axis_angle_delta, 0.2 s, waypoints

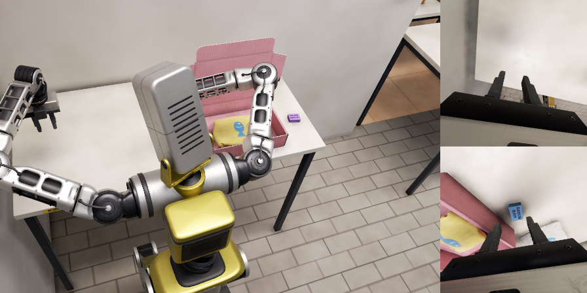R 424 -118 90, 21 -12 -97, 47 88 -1, 53. L 438 342 211, 0 0 -100, -1 -100 0, 36. Base. Camera -536 227 1196, 56 -31 -77, -38 -92 9

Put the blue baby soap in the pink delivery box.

right position: 0.7 0.3 -2.5; rotation: -0.10 -0.81 -0.58 0.9
left position: 0.0 0.0 0.0
base: 0.0 0.0 0.0
